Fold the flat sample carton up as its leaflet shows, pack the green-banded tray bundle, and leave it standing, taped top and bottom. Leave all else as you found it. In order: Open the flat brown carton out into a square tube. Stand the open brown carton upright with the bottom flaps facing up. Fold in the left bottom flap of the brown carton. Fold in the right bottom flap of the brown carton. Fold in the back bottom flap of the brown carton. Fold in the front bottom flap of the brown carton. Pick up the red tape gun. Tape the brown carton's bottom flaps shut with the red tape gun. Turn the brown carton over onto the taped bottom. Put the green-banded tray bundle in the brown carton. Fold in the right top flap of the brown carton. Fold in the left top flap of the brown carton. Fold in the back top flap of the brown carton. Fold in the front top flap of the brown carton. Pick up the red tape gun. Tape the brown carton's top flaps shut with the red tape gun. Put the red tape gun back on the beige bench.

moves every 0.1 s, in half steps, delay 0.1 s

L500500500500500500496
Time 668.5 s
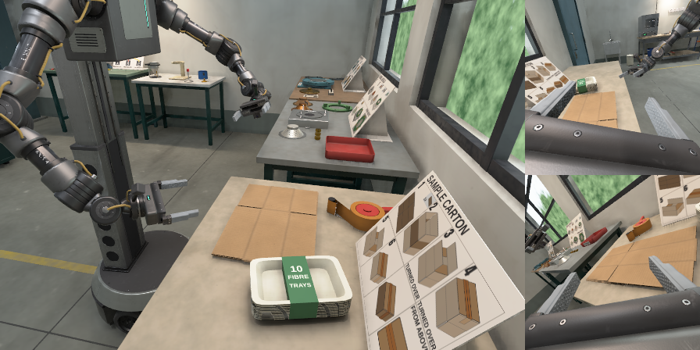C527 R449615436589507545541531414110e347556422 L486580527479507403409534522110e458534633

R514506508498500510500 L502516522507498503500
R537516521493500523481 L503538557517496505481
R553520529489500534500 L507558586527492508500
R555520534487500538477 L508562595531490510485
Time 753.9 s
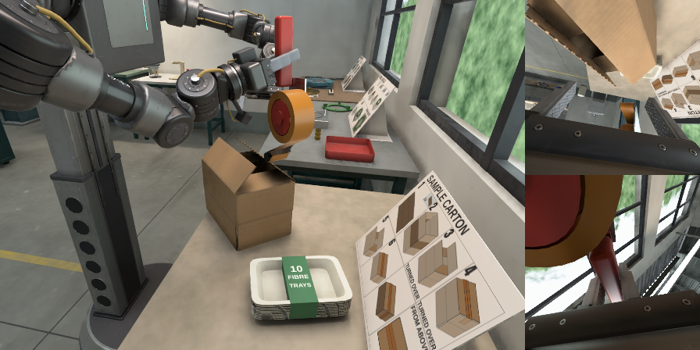C527 R514517417583469547453508588022e429511338 L496568468486571431598500480110e491509576

hold
hold
hold
hold
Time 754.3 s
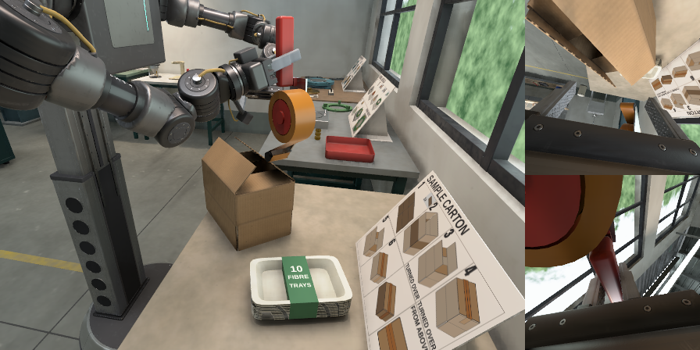C527 R514517418582469547453508588022e429511338 L496568468486570430598500480110e491509576

R499498502
hold
hold
hold
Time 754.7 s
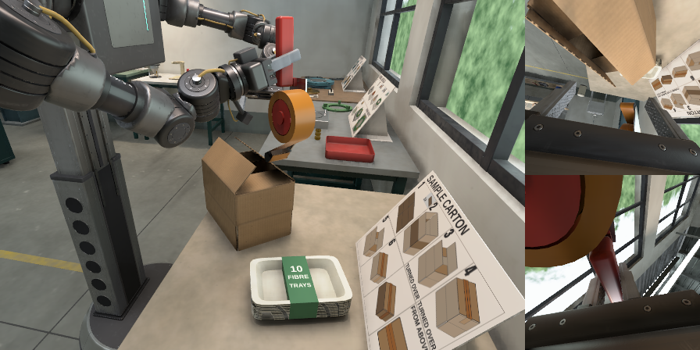C527 R514517418583469547453508588022e429511338 L496568468486570430598500480110e491509576

R500536506496500499500 L472520489
R500578511493500495500 L447540477500498500500
R498608512493500497500e514564531 L427554472500496500500
R497608507e509562531 L435554475
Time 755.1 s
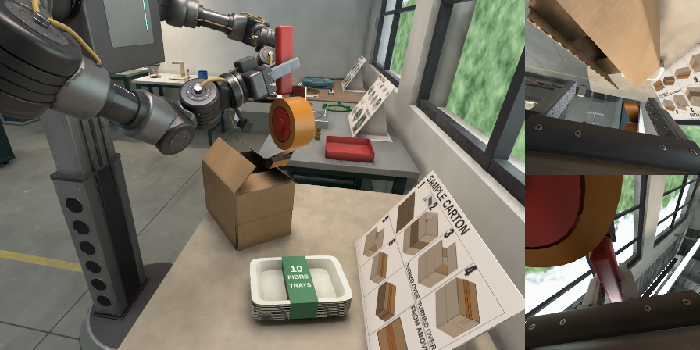C527 R514527419582469548453511587022e430519341 L490573466486570430598500480110e490515574

R493610506501498503500e506564534 L455558484500498500500
R493604506506496502500e501566535 L479562494
R494568504 L496562500
R497528501 L500560500500500500495
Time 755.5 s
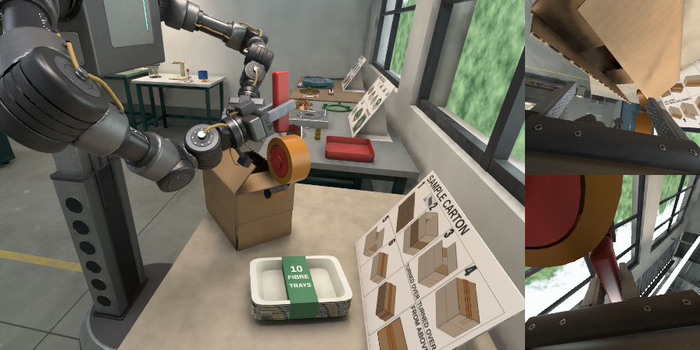C527 R513548420581469549451509587022e431531348 L483584463487571430598500482110e488524572

R500500500500500500500 L502554501
L499552502501500498486
L499548502
R500498500 L497548501500500500492
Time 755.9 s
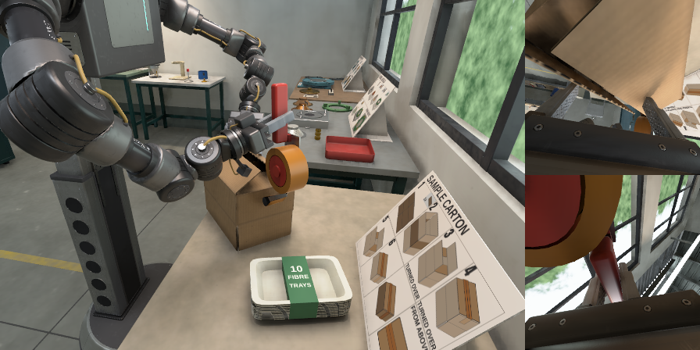C527 R513549420581469549451509587022e431531348 L483594463487570430598500482096e485530571

L499544502
L499542504
L500534504e496510494
L502530507504498500500
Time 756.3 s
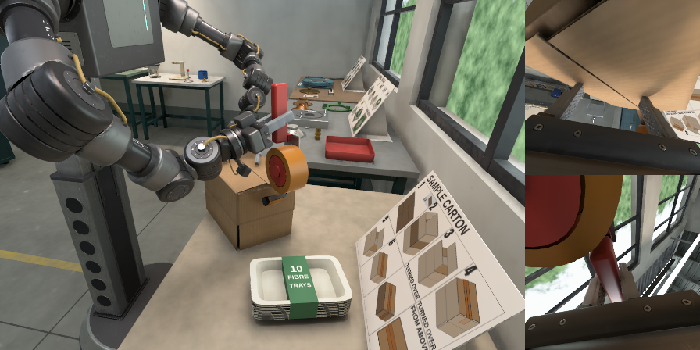C527 R513549420581469549451509587022e431531348 L482601462487569429598500481088e483534570

L502526507
L500526506
hold
hold
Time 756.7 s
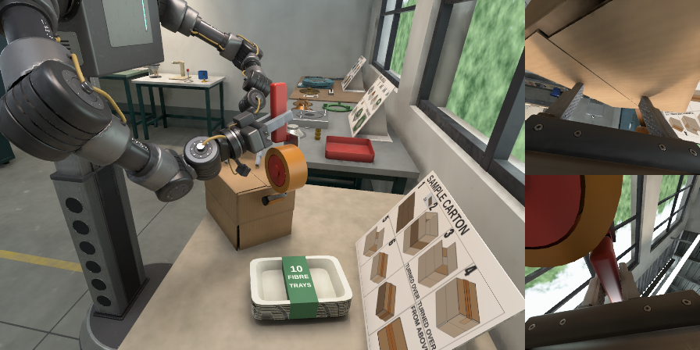C527 R513549420581469549451509587022e431531348 L483601462487569429598500482088e484533570

hold
hold
R506500500
hold
hold
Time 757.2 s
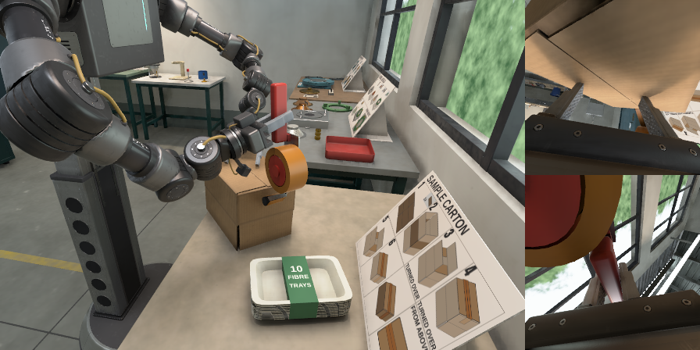C527 R513549420581469549451509587022e431531348 L483601462487569429598500482088e484533570

hold
R505532510
R503560520
R497556529
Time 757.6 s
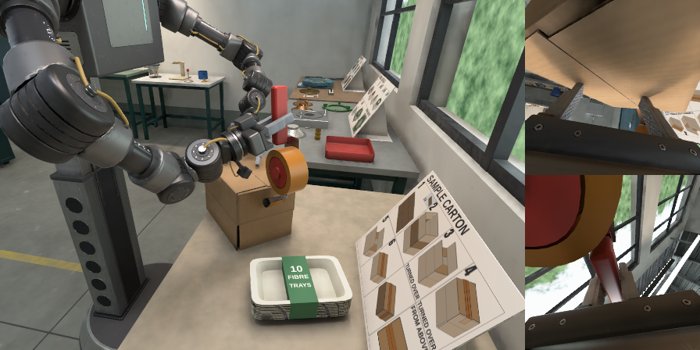C527 R513554422581468550450509586022e431535351 L483601462487569429598500482088e484533570

R490526531e490532515
R486504531
R485498528
R492494521
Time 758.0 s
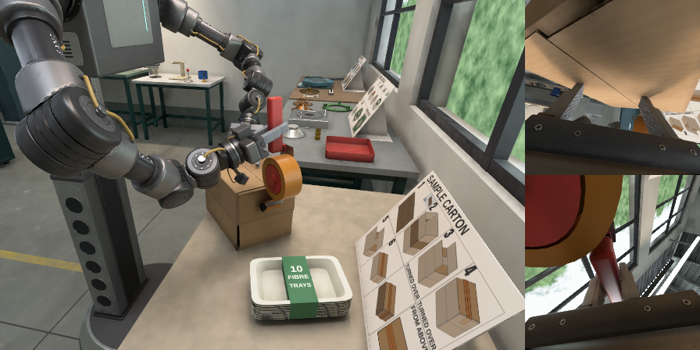C527 R510557427581469549451510587022e430540354 L483601462487569429598500482088e484534571

R499490514
R501474509
R500456506
R499446508502498501500
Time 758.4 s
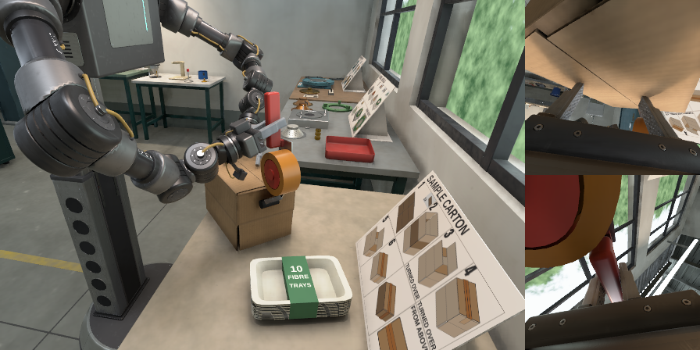C527 R510553429581469550452512587022e430538352 L483601462487569429598500482088e484534570

R496446516498498499500
R488456530491498495500
R477468549486500492500e515490506
R464486572481500488500e521508523
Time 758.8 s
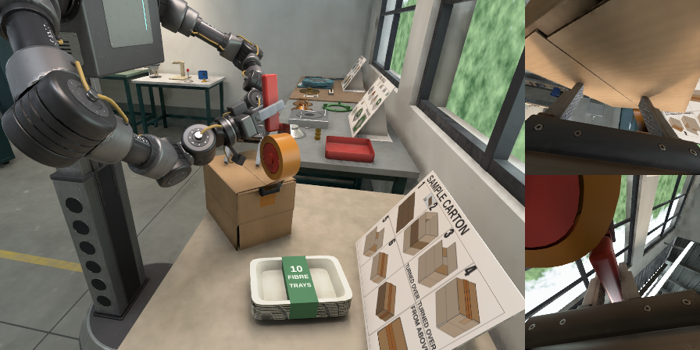C527 R507545434580470552452521585022e432534350 L483601462487569429598500482088e484533570

R455498588479498488500e523522535 L499522508
R451508599483496489500e520540547 L506500511
R448514600490496494500e516550553 L519476516
R444516599491498496500e513554561 L550464530
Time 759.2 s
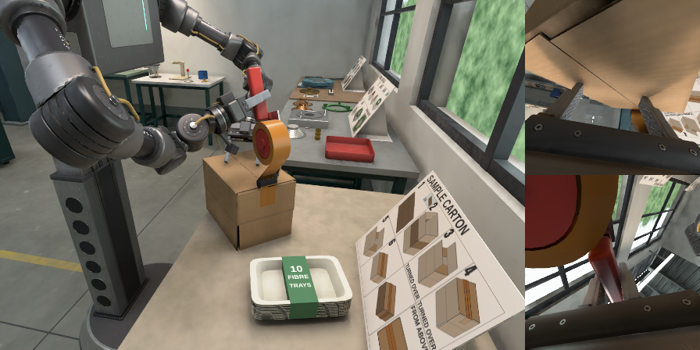C527 R498544451577471557455538581022e436539358 L484600464487570430598500482088e484532571

R443516592491500496500e508554561 L579464546
R442516587491500496500e505556564 L591488559
R444518588491500496500e501556569 L586508559
R445522592489498496500e495560573 L559526542
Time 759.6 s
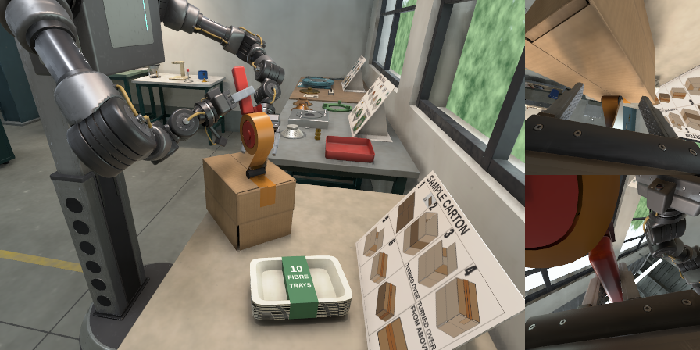C527 R487546469576472559457548577022e438548370 L500596473488571430598500482088e486525576

R444524599488498493500e477570577 L531534521
R441524602488498493500 L509538505
R439522601489500496500 L502532501
R437524602487500495500 L502524501
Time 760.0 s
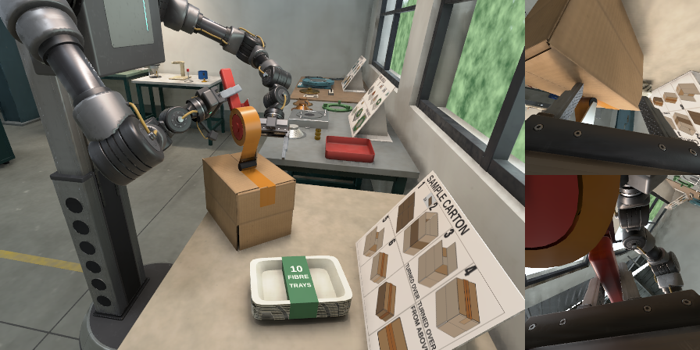C527 R477549488574474563461559570022e435560385 L504601476487570430598500482089e486526575

R440528603485500494500e474554599
R444528600488498493500e473546597
R446526595491498496500e469540595
R449524587493500497500e465534589
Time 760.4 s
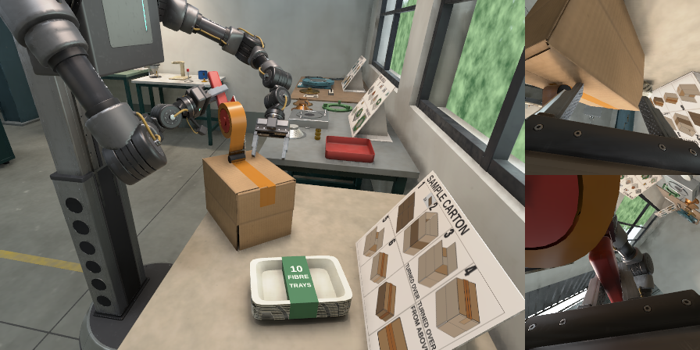C527 R465553507572477566465570563022e430569403 L504601476486569430598502482088e486527575

R453520583493500497500e465528585 L499522502
R458516574494500498500e467522575
R466512566496500499500e470518566
R472518556496500499500e473514554
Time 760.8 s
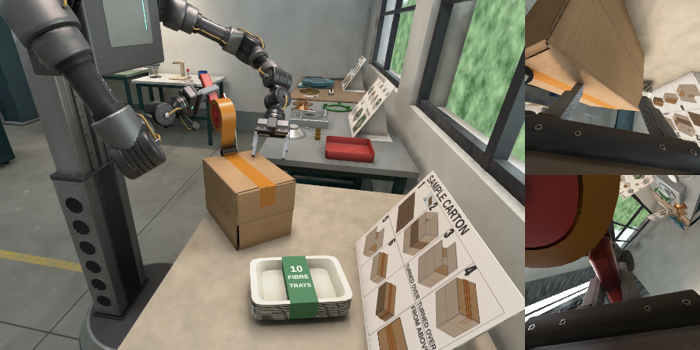C527 R456556522571479567468575558022e424573418 L504601476486569429598502482088e486527575

R478526545494500498500e475510542
R484532530493500497500e482506525
R495530513491500496500
R509524493493498497500
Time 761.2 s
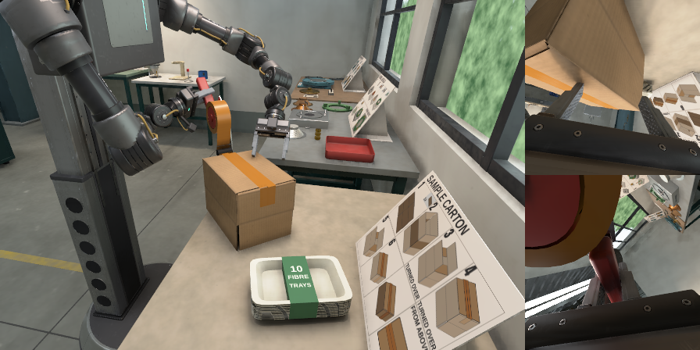C527 R452562529571480567469577556022e420575424 L504601476486569429598502482088e486527575

R519514479493500495500
R518506481
R511502489
hold
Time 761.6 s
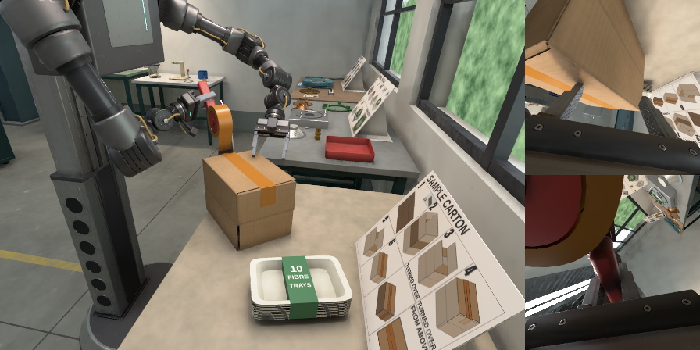C527 R454563527571480567469577556022e421575421 L504601476486569429598502482088e486527575

hold
hold
R498502512
R488504525
R487518529493498497500
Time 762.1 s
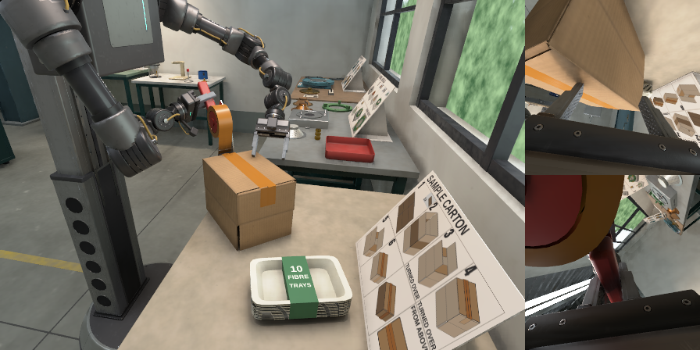C527 R453564528571480568470578555022e420575423 L504601476485569430598502482088e486527575

R494532515493500497500
R510528491
R519512473496500499500e516496474
R519502473e520494476
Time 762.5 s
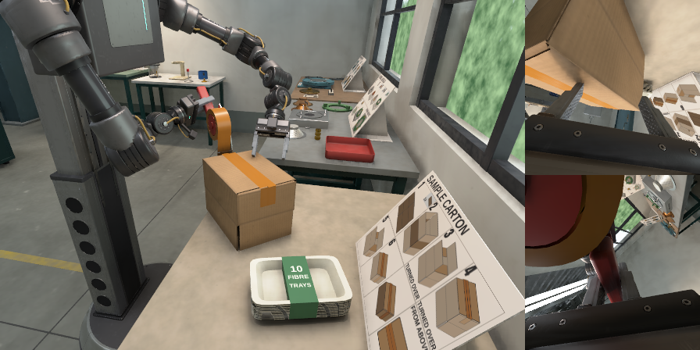C527 R453568528571481568470580553022e419576422 L504601476486569429598502482088e486527575

Re513496490
R498502510
R491504524
R491514524
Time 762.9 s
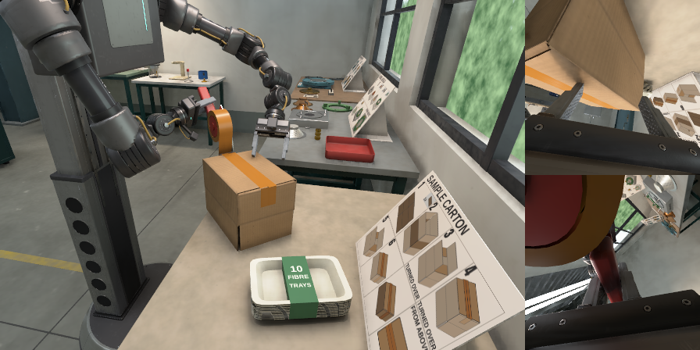C527 R453568529570481568470580553022e419576423 L504601476486569429598502482088e486527575

R498526510
R512524485
R521514469
R521502469
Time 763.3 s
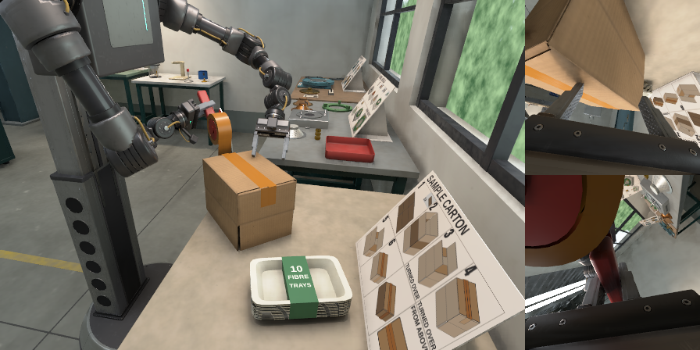C527 R454572528570481568470580553022e418576422 L504601476486569429598502482088e486527575

R515494478504500501500
R522480470510500506500e515494478
R533464455521500512500e519492467
R538454442530500518500e520490460
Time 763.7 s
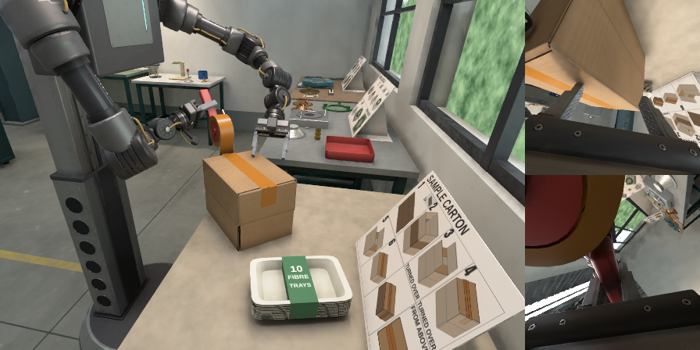C527 R457568523572478566465571561022e420576418 L504601476486569429598502482088e486527575

R536456441530500516500e516492459
R525472458520500510500e511494472
R512488485504500501500e506496490
R495500517493500495500e498502516
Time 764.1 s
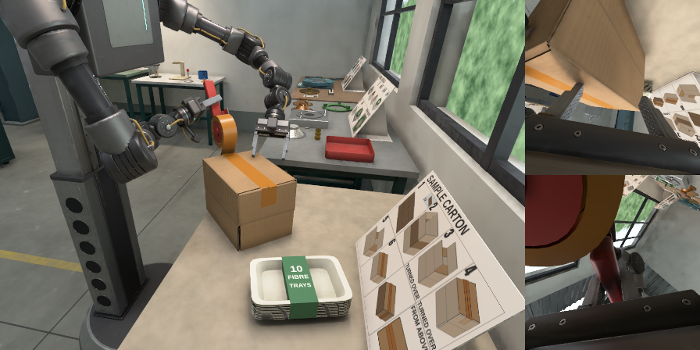C527 R461563515574474562459556572022e421575413 L504601476486569430598502482088e486527575

R480498540488500493500e495504535
R466478543486492492500e507498526
R464456533486486492500e523490507
R476462517490486494500e525488497
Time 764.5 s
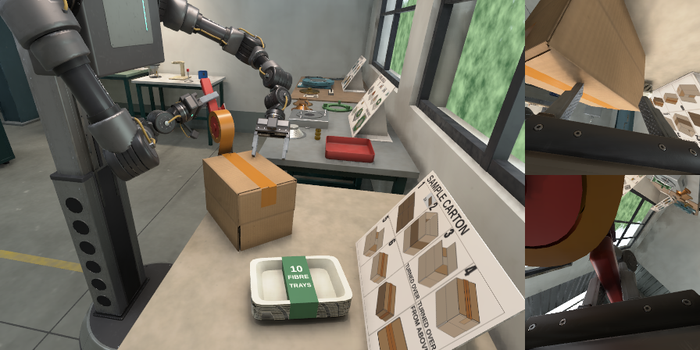C527 R455559522570476567459563566022e422575417 L504601476486569429598502482088e486527575

R492482505e514492497
Re504498500
hold
hold
hold
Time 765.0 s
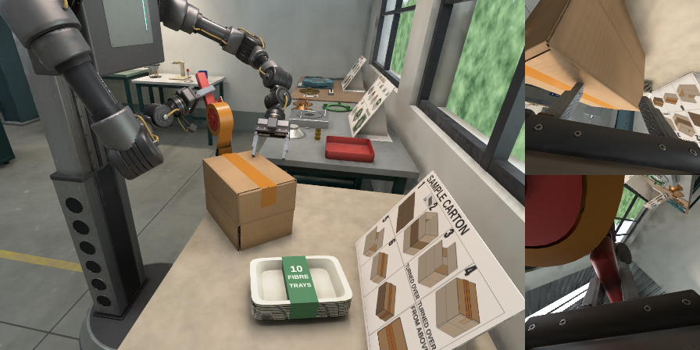C527 R454557523568476569458565563022e424574416 L504601476486569429598502482088e486527575

R486470492495490496500 L503488508
R471442480490478492500e552472454 L509456514
R462438453487468489500e574450415 L521422523
R465458435486466486500e573438395 L521420534500502494500
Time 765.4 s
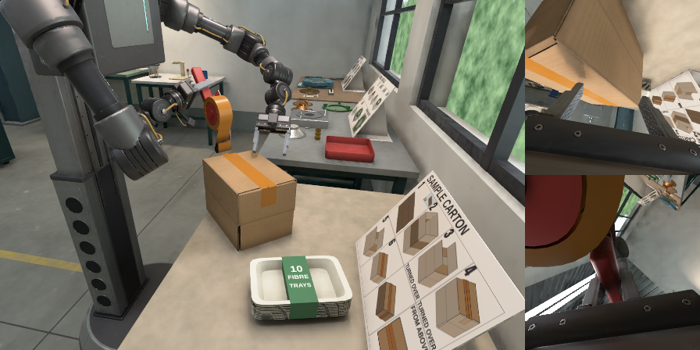C527 R450549519559478578453569555022e431570408 L506594479487571430598501482088e486522578

R480494453479482481500e544456425 L516444532496512488500
R495524490473498476500e515484478 L508476523491522479500
R503546514469510475500e493508512 L504498519488530476500
R504554517466514478500e483516517 L505504521487530473500
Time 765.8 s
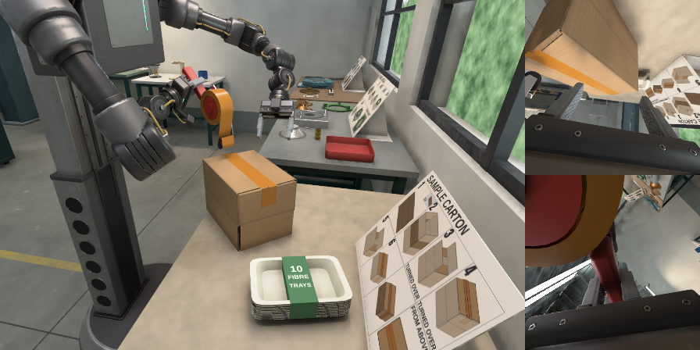C527 R447551514552484584460582541022e436565400 L508587484486569429595488471088e486517584

R500560506462516481500e473520513 L505504519489530474500
R493562495462514483500e466522510 L505502515489530474505
R487566484463514485500e457526505 L501500513489530474500
R483566478462516487500 L499502514489530474504
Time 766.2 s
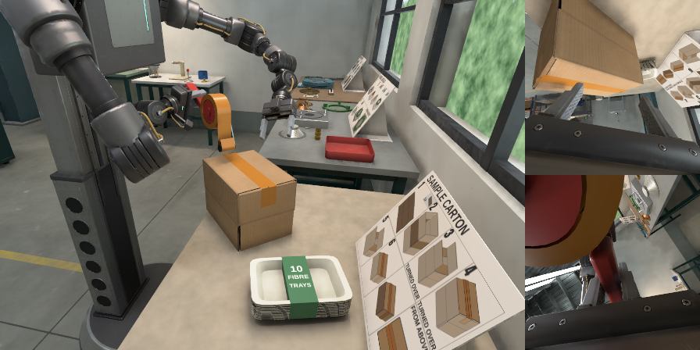C527 R447563514559498581473593523022e429569402 L509588487483566426583470454093e486516585

R477568472461516491500e421538493 L500500517487528473500
R474568466460516493500e411538487 L502502518487528473500
R471576454460516499500e395536476 L502500518487528473500
R467584442462516504500e393528471 L501500515489530474500
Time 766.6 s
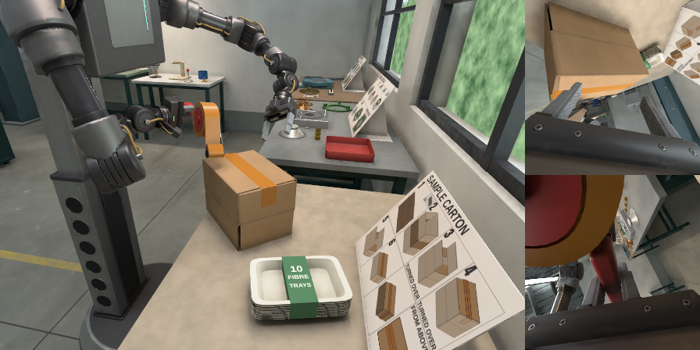C527 R442577508568515572477597501022e413577400 L509588491480562424566451443092e485515587

R464590428464514510500e405518463 L501500515489530474500
R465592420467514513500e417508455 L500502517487528472504
R469590415470512516500e434500449 L499504519487528473500
R474588413473510520500 L500504522487528473505
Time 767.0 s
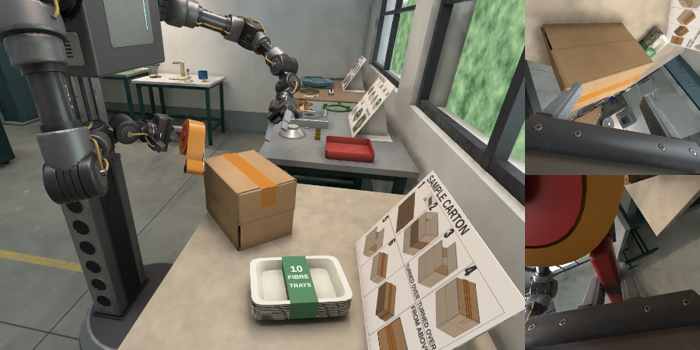C527 R435595493571536561468593483022e396578391 L509588494477560423544436437095e485513588

R484586410474508522500 L499502519487528473500
R494584405477506525500 L500502517489528474500
R508582402478502530500e536462424 L500502517487528473500
R521578403479502533500e564450420 L500502517487528473503
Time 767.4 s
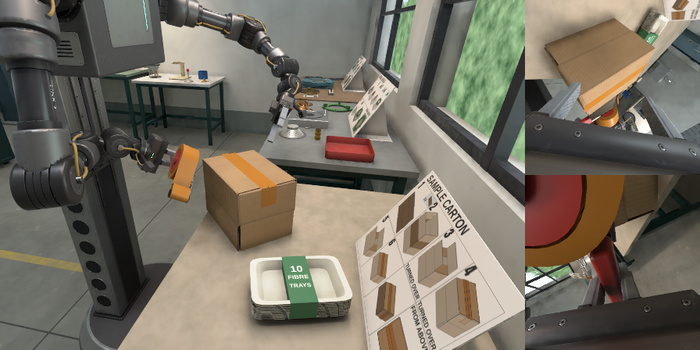C527 R433612475565556552451583473022e396573378 L509588498472557423518425437097e486511587

R534566402476502534500 L501504520487528473500
R540554402474502533500 L503502520487528473500
R543540401472504532500 L500504522487528473500
R546530398472506532500 L498502521487528473503
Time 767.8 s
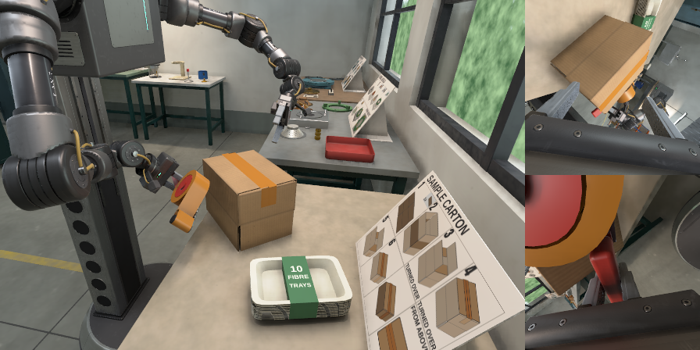C527 R440624456550576541433565464022e411560362 L510589502468556424492418443100e487510587

R544516399473508530500e605396446 L497502518489526474500
R543502401475506527500e608390460 L498502516488524476500
R546488404476504527500e614382478 L497502518488524476500
R550478404479502533500e609378491 L498502521488524476500
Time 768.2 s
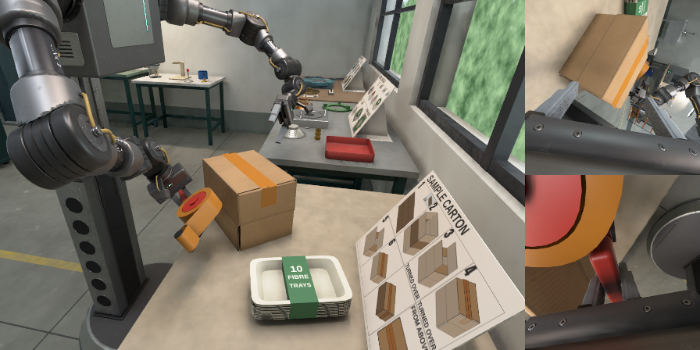C527 R448625437536589528420545460022e429540353 L509589505464555425469417454103e487508586

R559472405482500536500e597380499 L498502523489526474503
R564472407483496538500e578390503 L498502523487528473500
R571472412487490540500e561404504 L498500521487528473500
R577472418494486538500e546420507 L498502521487528473500
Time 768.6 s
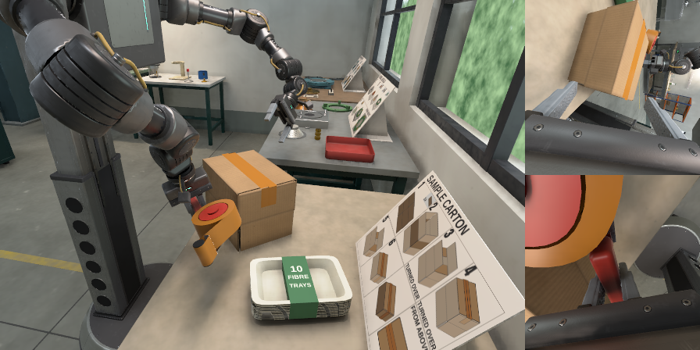C527 R460621419511597522413520456022e443519352 L509590509460555427447421469106e488506585

R578470421501484537500e537436510 L500502522487528473503
R577466418506484534500e537446516 L500502522485528473500
R560468433507488526500 L500502522484528475500
R533480466502494511500 L498502523486528475500
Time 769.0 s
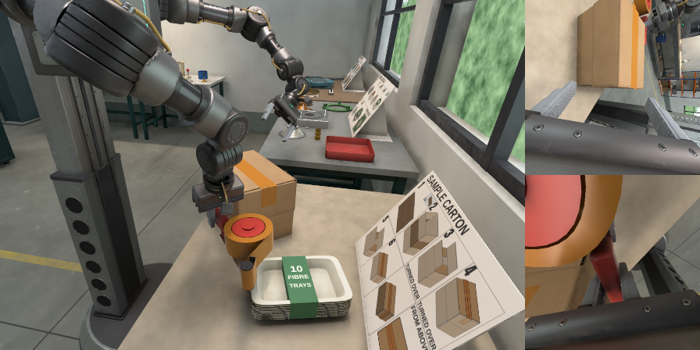C527 R474616404485595526415501448022e449509354 L509590513457556429430430488109e490504584

R510490491 L498502523487528473500e504496495
L498500523487528473500e501498496
L499502523487528473500e502500494
R500498500 L500502522485528473500e502494494
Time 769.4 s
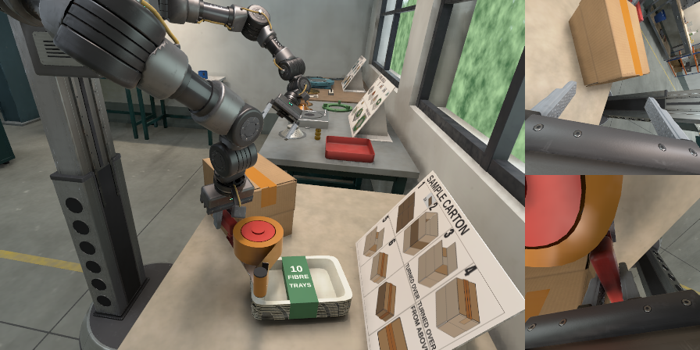C527 R475615403484595526415500447022e450508354 L509590518454557432418444509109e490503583

R501500498498500499500 L500504522484528475500e500494494
L499504523486528475500e502496494
L501502524487528473500e504496495
L502502522487530473500e502496490
